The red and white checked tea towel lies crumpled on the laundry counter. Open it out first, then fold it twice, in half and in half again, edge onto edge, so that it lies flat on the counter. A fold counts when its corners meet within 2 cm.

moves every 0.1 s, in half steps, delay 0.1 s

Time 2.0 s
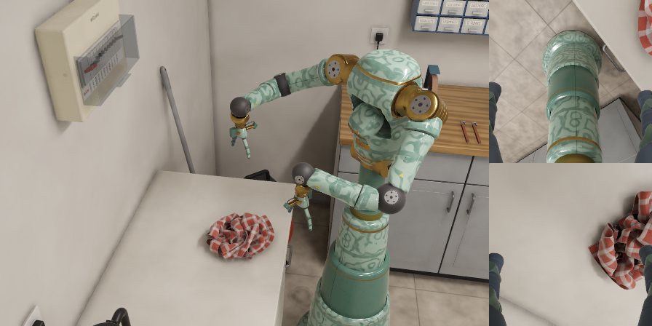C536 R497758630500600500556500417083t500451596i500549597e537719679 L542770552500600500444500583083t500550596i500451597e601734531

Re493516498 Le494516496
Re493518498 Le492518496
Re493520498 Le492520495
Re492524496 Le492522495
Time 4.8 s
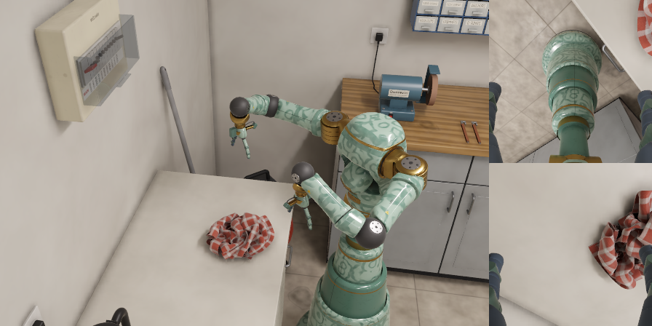C536 R497758630500600500556500417083t500450596i500549597e526741679 L542769552500600500444500583083t500550596i500451597e587752516

hold
Re497502497 Le497504499
hold
hold
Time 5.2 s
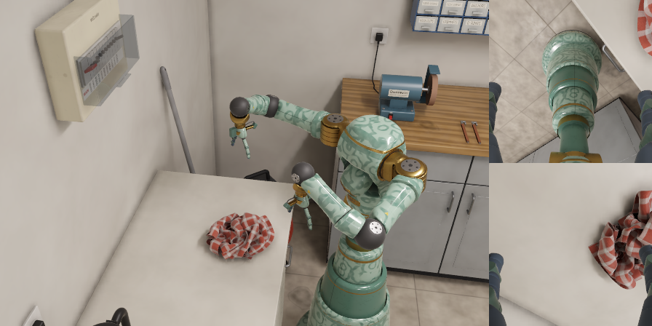C536 R497758630500600500556500417083t500450596i500549597e526741679 L542769552500600500444500583083t500550596i500451597e587752516

hold
hold
L496508500502512506500t500495500i500507500e505494496
L486514497502528512500t500488500i500512500e513488489
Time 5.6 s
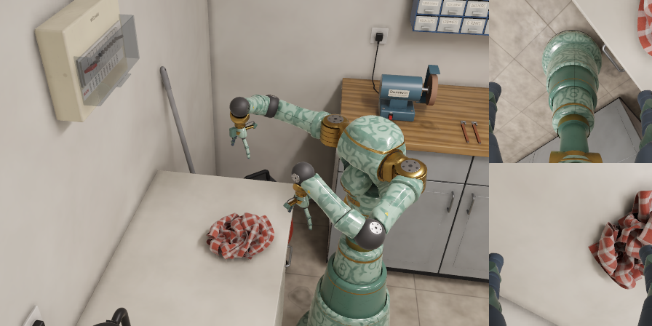C536 R497757630500600500556500417083t500450596i500549597e526741679 L541770552500600500445500583083t500549596i500451597e586753516

L481522494505540519500t500488500i500511500e520484484
L474528493506550523500t500490500i500511500e520502486
L471530491506554523500t500493500i500511500e514518493
L470530494506556523500t500495500i500511500
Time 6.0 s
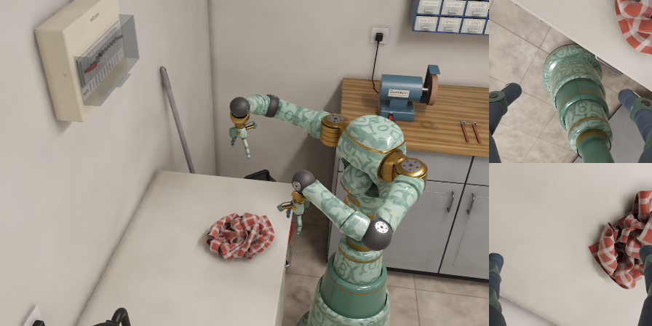C536 R497757630500600500556500417083t500450596i500549597e526741679 L537774551488599505469491595062t500537597i500464597e590751513

L470530494507556525500t500495500i500504500
L469530492507556525500t500495500i500504500
L469534492507556525500t500498500i500501500
L469538492507556525500t500493499i500518496
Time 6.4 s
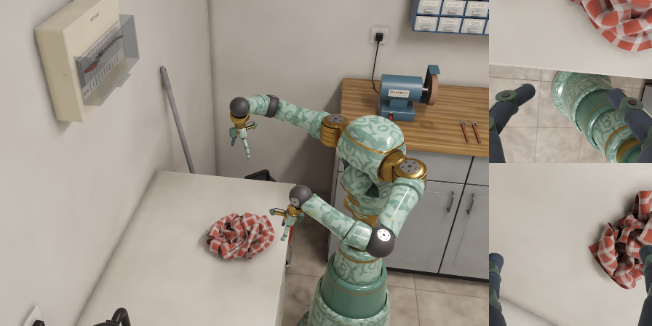C536 R497758630500600500556500417083t500450596i500549597e526741679 L528782550474595520518484597045t500529597i500473597e593757512

L467542491506556523500t500499500i500502500
L462548490506556523500t500498500i500503500
L460552491507556525500i500493501
L462554490507556525500
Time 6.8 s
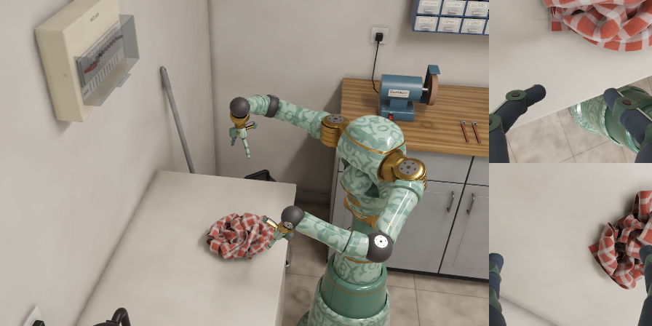C536 R497758630500600500556500417083t500450596i500549597e526741679 L520792548470588537558486580036t500527597i500479597e593764514

L463556492505556526500
L463552492505554524500
L470542494505544519500
L482530496503532514500
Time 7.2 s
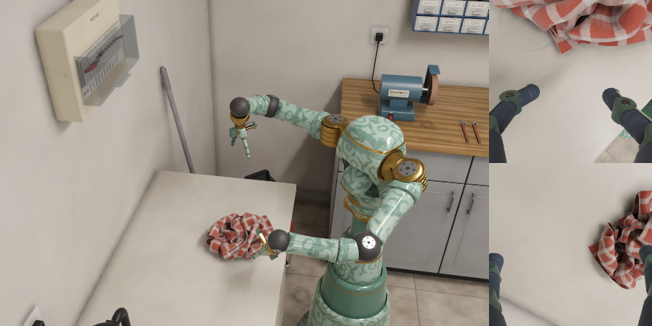C536 R497758630500600500556500417083t500450596i500549597e526741679 L511803547473581553586496550040t500526597i500475597e587770521

R504498500 L492514496501516508500
L499502498
hold
L504498500
L503500503
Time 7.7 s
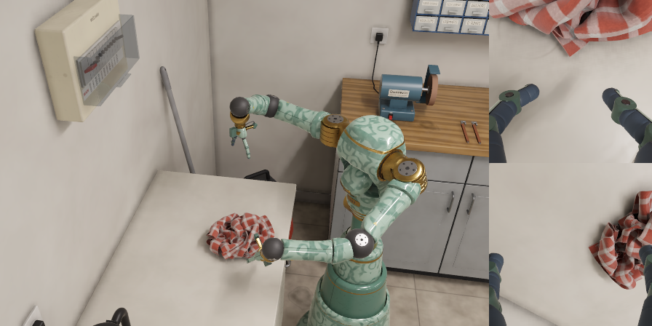C536 R497758630500600500556500417083t500450596i500549597e526741679 L509806546475579556591500541040t500526597i500475597e583770525

L500510511
L494522519
L491534527
L488538532
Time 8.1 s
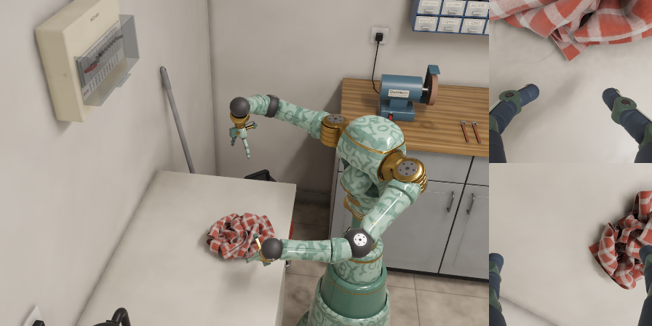C536 R497758630500600500556500417083t500450596i500549597e526741679 L508809549475579556591500541040t500526597i500475597e582772527

L490532529
L492524524
L495516521
L494512519
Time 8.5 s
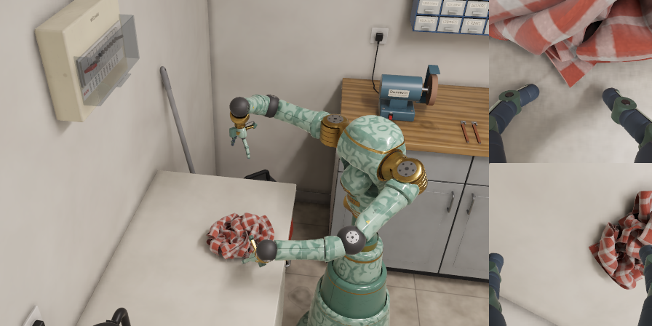C536 R497758630500600500556500417083t500450596i500549597e526741679 L505816554475579556591500541040t500526597i500475597e579774533

L496510518
L498510518
L499510513
L501510508500502500500
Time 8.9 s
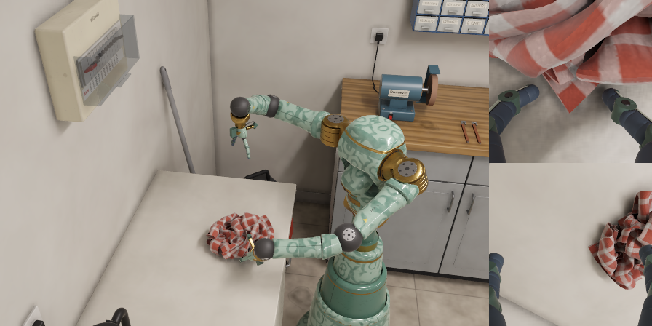C536 R497757630500600500556500417083t500450596i500549597e526741679 L503817558474579556591500541040t500526596i500475596e577774536

Li500499501
hold
Lt500495500i500504501
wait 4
Li500505500
Lt500491499i500512498
Lt500475492i500533486
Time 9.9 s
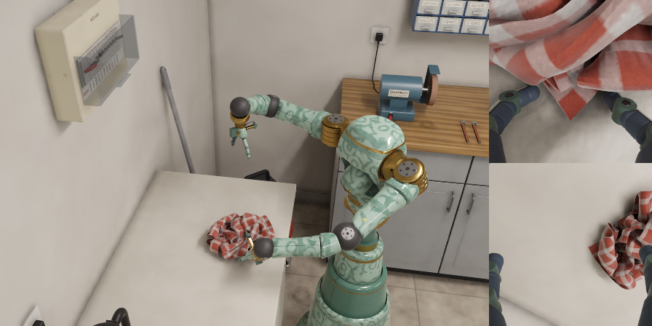C536 R497758630500600500556500417083t500450596i500549597e526741679 L503817559475579556591500541040t500526596i500475596e576774537

Lt500464481i500544468
Lt500462476i500537465
Lt500474482i500526477
hold
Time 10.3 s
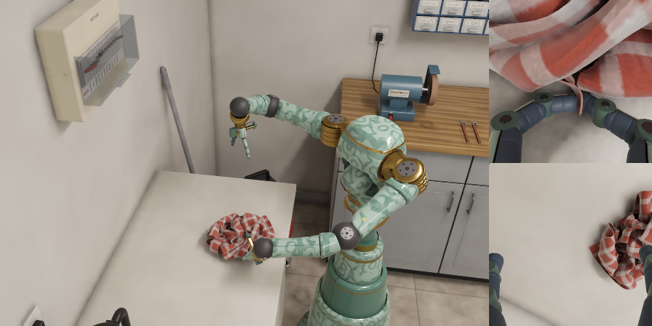C536 R497758630500600500556500417083t500450596i500549597e526742679 L503818560475579557591500541000t500509591i500499588e576774537

L504504499
Lt500473479i500528473
Lt500472477i500529471
R502500499t500504500i500494500 L502504499497500499500
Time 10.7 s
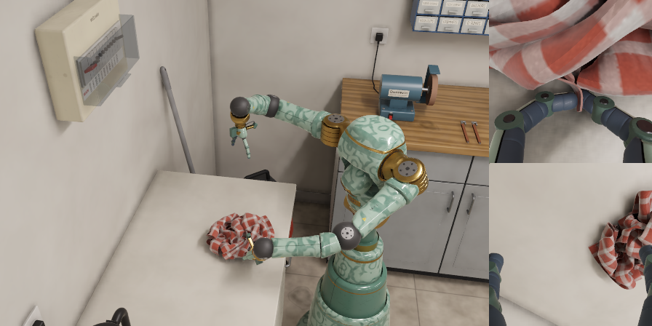C536 R497758630500600500556500417083t500450596i500549597e526741679 L503818559475579556591500541000t500508593i500500590e576774537

R501504497t500512500i500488500 L502492493488502496500
R500510494t500512500i500489500 L501474485473504491500t500471475i500529468
R501514491499498503500t500510499i500490499 L502450476462506489500t500472477i500528471
R503516490t500507500i500489500 L502436471457508486500t500477485i500523481
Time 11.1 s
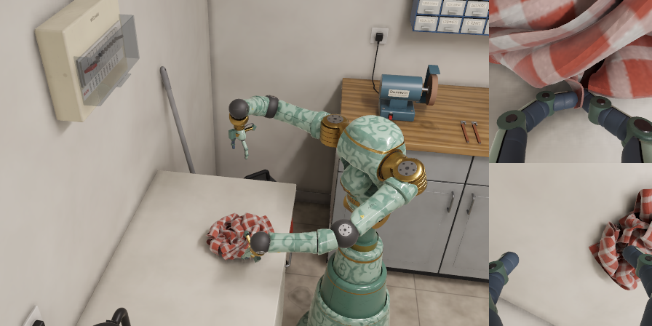C536 R496759629500600500556500417067t500461597i500539597e526742679 L502816558479585549592500539000t500508594i500500591e574771537

R503518490t500505500i500490500 L500430472461508487500t500483491i500516490
R500518489t500505500i500495500 L497428475469506490500t500485492i500514492
R498518488499498503500t500505500i500496500 L495420474477500500500
R500520487t500501500i500494499 L493410470483494511500t500484492e502448482
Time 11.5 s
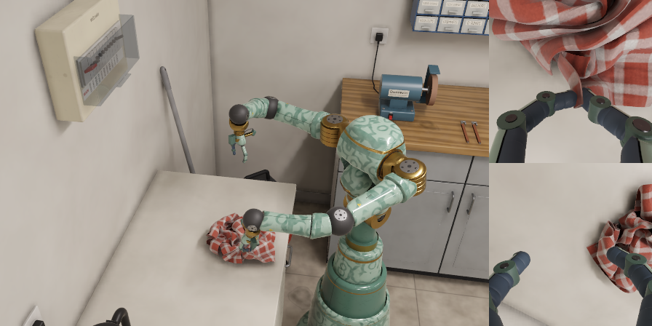C536 R495764627499600499557500418048t500469597i500528597e525743679 L501800551489597521594503534000t500509595i500500592e570759537

R500520487499498503500t500513498i500473492 L492402467485492516500e505444479
R499522485499498503500t500502500i500501500 L492398467487492517500
R498524488t500502500i500502501 L490396467489494517500t500484491i500515491
R498524488498498501500t500496501i500513503 L490394467489494517500i500516491
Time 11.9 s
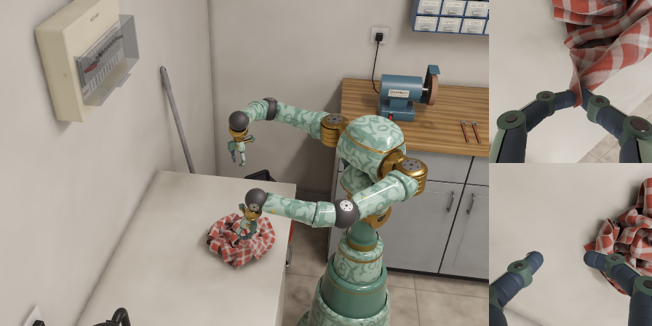C536 R494769624497600498559500419030t500476596i500517595e525744678 L498779543477597510591518538000t500508596i500499592e571748533

R498522488499498503500t500498500 L489394466489492517500
R500522487499498503500t500499500 L491396463487492516500
R499524485499498503500 L488398462486492520500t500483490i500516490
R497526486 L487400460487492524500
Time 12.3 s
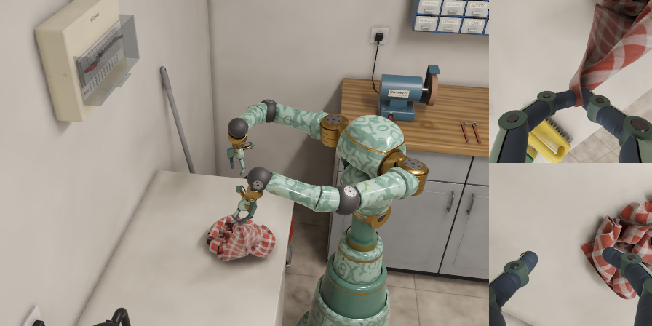C536 R493774622496600497560500420041t500473596i500526597e524745677 L494756535465594500586532540000t500509596i500500592e571736533

R496526484498498501500 L487402454485492533500
R496526484499496503500 L486402452484490542500
R498526484 L488404449481490547500e519470482
R498528484499498503500 L485408448482490549500t500481489i500518488e520474486
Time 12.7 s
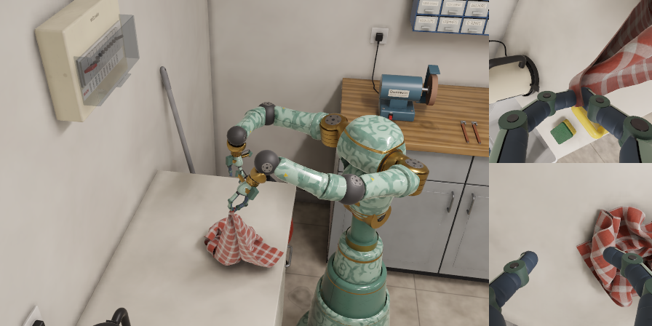C536 R492780618495600497561500421042t500473596i500526597e523747675 L490735525442580486571558541000t500508596i500500592e573726533

R498530484497498503500 L484410446482490549500t500478485i500522483
R496528484 L484410446482490549500t500475482i500525478
R496526484499498503500 L483414449481490547500t500473478i500527473
R497526486 L484422451484492544500t500471475i500529468
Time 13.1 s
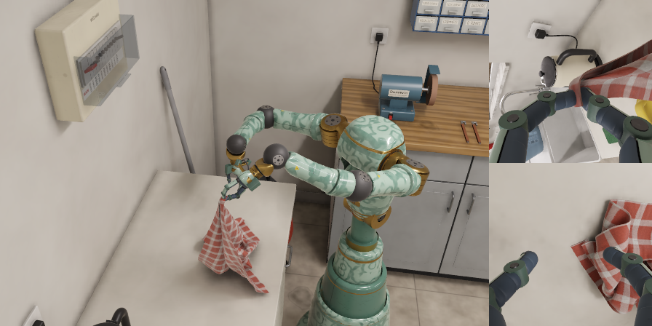C536 R490787615494600495562500422042t500473596i500526597e522750673 L485714513419551472541584535000t500508596i500500592e576721531

R498520490498498501500 L490438461487494535500t500469471i500531462
R500512494 L497458475491494522500
R503504497 L502480489496496512500
R504500499 L505494496i500530463
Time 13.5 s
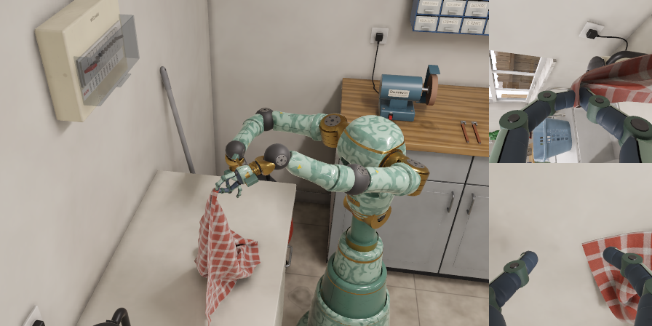C536 R489791613493600494563500422042t500473596i500526597e521751672 L482702506412530464520594529000t500508595i500500592e575719535

hold
hold
hold
hold
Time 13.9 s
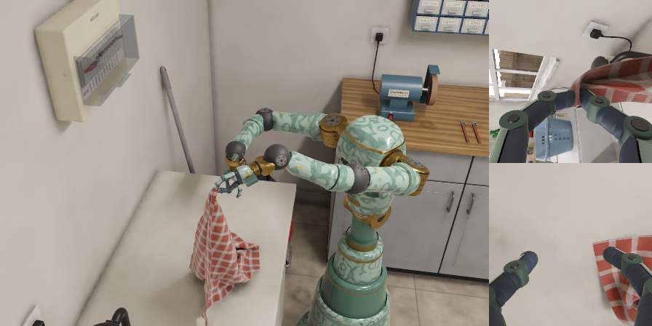C536 R489791613493600494563500422042t500473596i500526597e521751671 L482702505411529464519594529000t500508595i500500592e575718535

hold
R506496500
hold
hold
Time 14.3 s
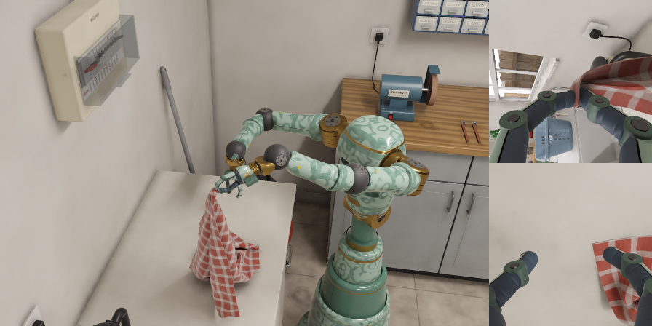C536 R490791613493600494563500422042t500473596i500526597e521751672 L482702505411529464519594529000t500508595i500500592e575718535

hold
hold
hold
hold
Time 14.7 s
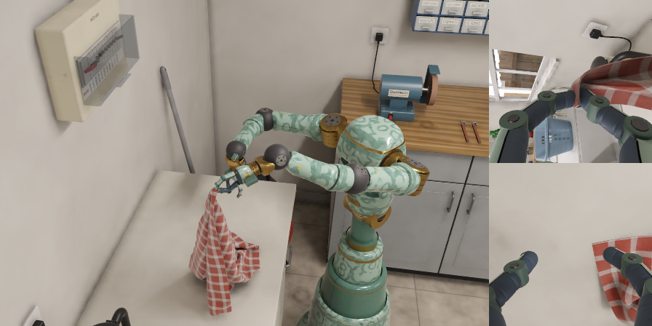C536 R490791613493600494563500422042t500473596i500526597e521751672 L482702505411529464519594529000t500508595i500500592e575718535

hold
hold
hold
hold
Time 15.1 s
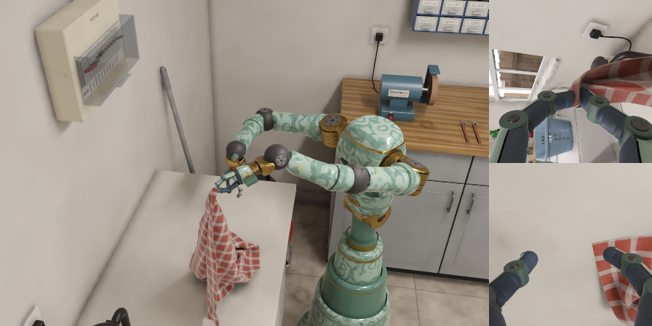C536 R490791613493600494563500422042t500473596i500526597e521751672 L482702505411529464519594529000t500508595i500500592e575718535

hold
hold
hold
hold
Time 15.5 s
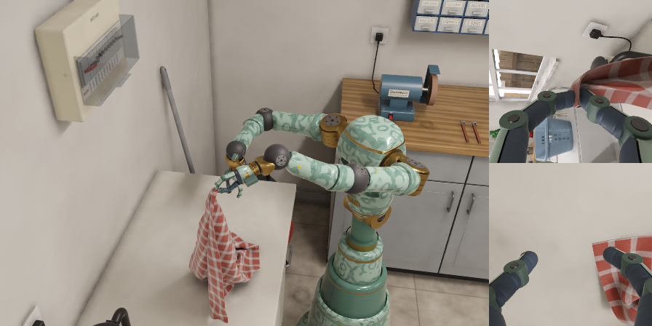C536 R490791613493600494563500422042t500473596i500526597e521751672 L482702505411529464519594529000t500508595i500500592e575718535

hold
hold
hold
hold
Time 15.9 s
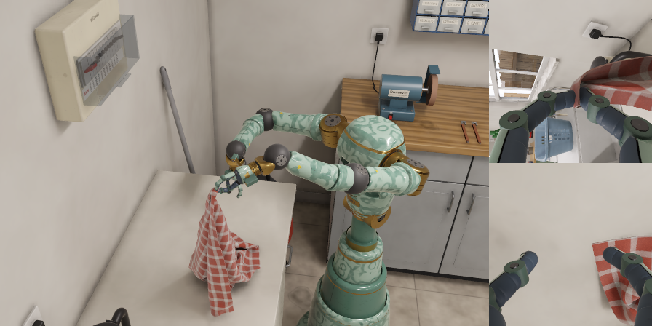C536 R490791613493600494563500422042t500473596i500526597e521751672 L482702505411529464519594529000t500508595i500500592e575718535

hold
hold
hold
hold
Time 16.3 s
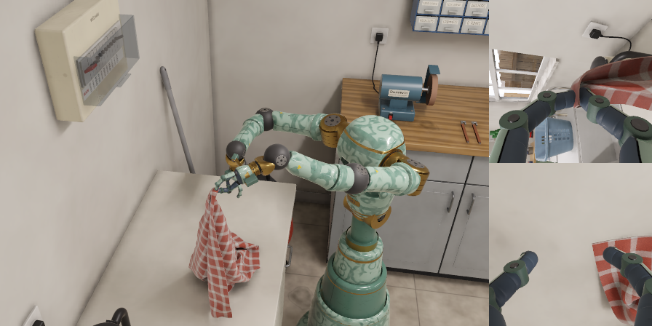C536 R490791613493600494563500422042t500473596i500526597e521751672 L482702505411529464519594529000t500508595i500500592e575718535

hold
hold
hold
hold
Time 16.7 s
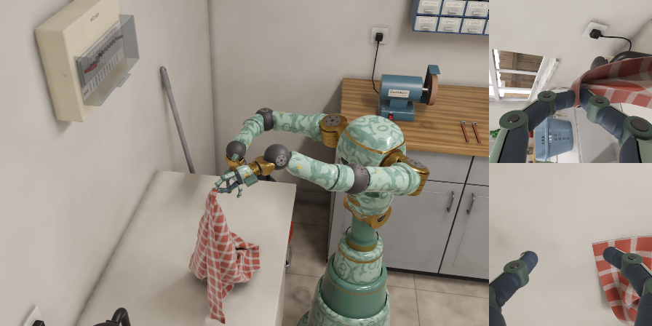C536 R490791613493600494563500422042t500473596i500526597e521751672 L482702505411529464519594529000t500508595i500500592e575718535

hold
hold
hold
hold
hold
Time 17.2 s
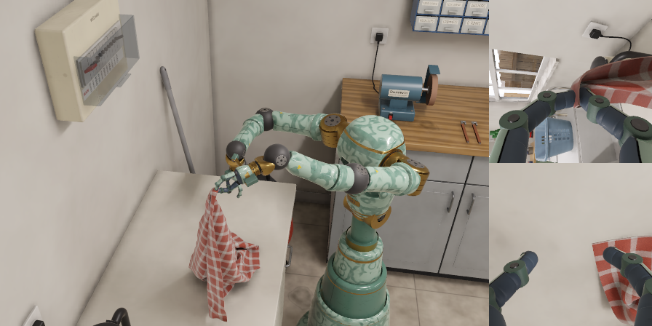C536 R490791613493600494563500422042t500473596i500526597e521751672 L482702505411529464519594529000t500508595i500500592e575718535

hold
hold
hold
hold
